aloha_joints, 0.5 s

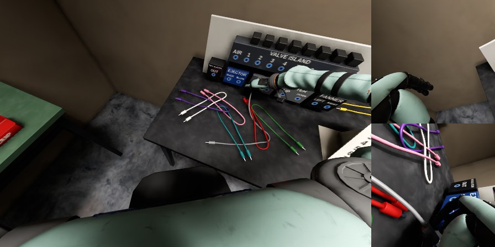R joints 58 87 -79 90 130 -22 -70, 525 -430 45, 36 -22 -91, 52 85 0, 12, tips 14 22 90, 15 56 92, 6 36 63. L joints 145 43 -86 67 143 -115 94, 467 27 567, 0 0 -100, -100 0 0, 81, tips 13 10 103, 18 -89 104, 3 -90 105. Torso joints 274. Base. Head -8 56. Camera 110 -12 533, 47 -8 -88, -14 -99 1
[2.534, 0.749, -1.495, 1.171, 2.504, -2.009, 1.636, 1.00, 0.013, 0.010, 0.103, 0.018, -0.089, 0.104, 0.003, -0.090, 0.105, 1.004, 1.511, -1.380, 1.570, 2.269, -0.392, -1.227, 0.14, 0.014, 0.022, 0.090, 0.015, 0.056, 0.092, 0.006, 0.036, 0.063, 0.274, 0.000, 0.000, 0.000, -0.140, 0.977]

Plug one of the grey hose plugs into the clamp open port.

[2.534, 0.749, -1.495, 1.171, 2.504, -2.009, 1.637, 1.00, 0.013, 0.010, 0.103, 0.018, -0.089, 0.104, 0.003, -0.090, 0.105, 1.001, 1.501, -1.389, 1.564, 2.250, -0.381, -1.222, 0.14, 0.014, 0.022, 0.091, 0.015, 0.056, 0.092, 0.006, 0.037, 0.063, 0.274, 0.000, 0.000, 0.000, -0.140, 0.977]
